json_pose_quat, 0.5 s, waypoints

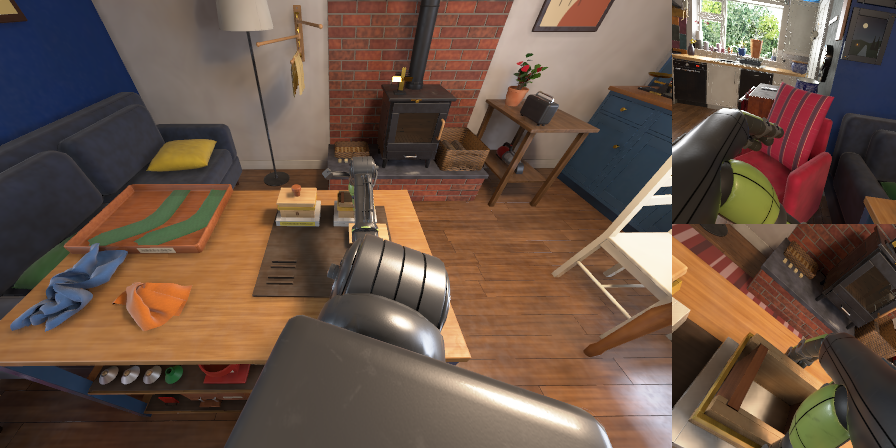R 210 -779 94, -4 -3 -100, 31 -95 1, 90, tips 14 -5 124, 24 101 125, 6 100 126, -10 43 56, -22 42 51. L 489 221 337, 71 -42 -56, -67 -64 -37, 96, tips 15 12 123, 21 -106 124, 4 -106 125, -13 -107 122, -28 -104 102. Base. Head -71 43. Camera 48 -81 642, 23 -69 -69, -95 -32 0
{"right": {"position": [0.210, -0.779, 0.094], "rotation": [0.010, 0.987, 0.156, -0.022], "gripper": 0.090, "thumb": [0.014, -0.005, 0.124], "index": [0.024, 0.101, 0.125], "middle": [0.006, 0.100, 0.126], "ring": [-0.010, 0.043, 0.056], "little": [-0.022, 0.042, 0.051]}, "left": {"position": [0.489, 0.221, 0.337], "rotation": [0.015, 0.774, -0.425, 0.468], "gripper": 0.096, "thumb": [0.015, 0.012, 0.123], "index": [0.021, -0.106, 0.124], "middle": [0.004, -0.106, 0.125], "ring": [-0.013, -0.107, 0.122], "little": [-0.028, -0.104, 0.102]}, "base": [0.000, 0.000, 0.000], "head": [-1.245, 0.753]}

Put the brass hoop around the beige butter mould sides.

{"right": {"position": [0.210, -0.778, 0.092], "gripper": 0.096, "thumb": [0.014, -0.011, 0.123], "index": [0.024, 0.106, 0.124], "middle": [0.006, 0.106, 0.126], "ring": [-0.010, 0.042, 0.057], "little": [-0.022, 0.041, 0.053]}, "left": {"position": [0.489, 0.221, 0.338], "rotation": [0.015, 0.774, -0.425, 0.469]}}
